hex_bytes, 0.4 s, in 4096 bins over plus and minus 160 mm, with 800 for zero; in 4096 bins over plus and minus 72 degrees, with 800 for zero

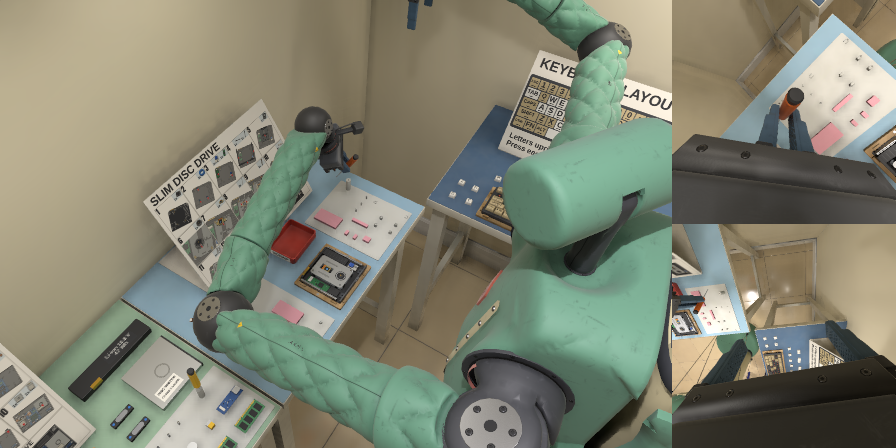R 215 753 1288, 0 100 0, 44 0 90, 110. L 29 1046 1043, 37 89 27, 1 29 -96, 15. Camera 1978, 0 78 63, 100 0 0

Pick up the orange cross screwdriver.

80080080080080080000080A7748048038DE68FED1
